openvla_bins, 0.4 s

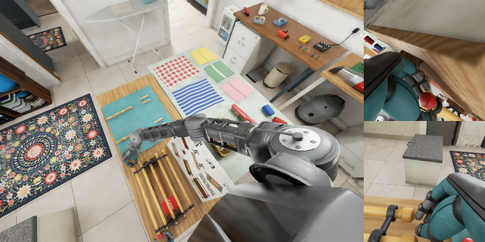R -303 275 773, 18 77 61, -95 30 -10, 5, tips 15 37 124, 24 57 126, 6 57 125, -10 40 66. L -111 600 622, -50 -79 34, -78 24 -58, 36, tips 15 -22 125, 24 -73 125, 6 -72 125, -10 -41 62. Base. Camera 1734, 0 -42 -91

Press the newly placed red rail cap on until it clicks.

128 128 128 128 128 128 14 128 128 128 128 128 128 128 128 128 128 128 128 136 140 122 128 128 128 92 128 128 128 128 128 128 128 128 128 128 128 129 128 128 128
